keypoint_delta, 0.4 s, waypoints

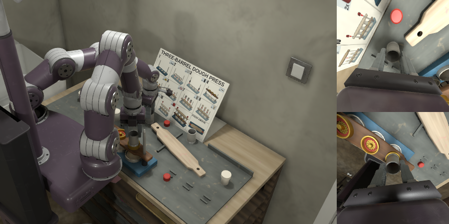R -100 1053 1090, 0 100 0, 100 0 2, 40. L -43 1157 1343, 0 100 0, -31 0 -95, 40. Base. Camera 1226, 3 65 76, 100 -4 0

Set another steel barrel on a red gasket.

R501502500484499500514500498 L500500500502500504499500496
